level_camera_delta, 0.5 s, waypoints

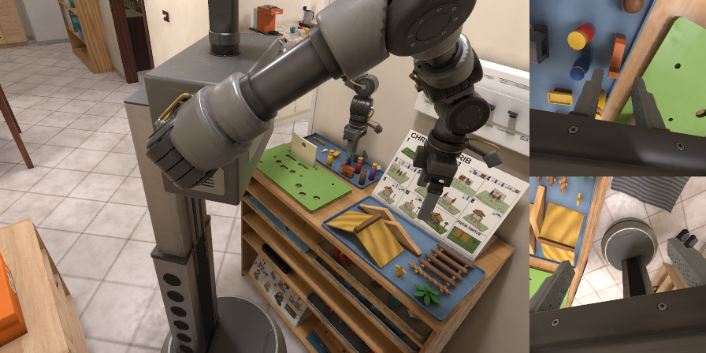R 363 452 555, 0 100 0, -34 0 -94, 110. L 391 733 1183, 0 100 -1, -67 -1 -74, 34. Base. Camera 862, 2 59 80, 100 -4 0

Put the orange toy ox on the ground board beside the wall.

R500500501 L502575501501500500500 B500500500
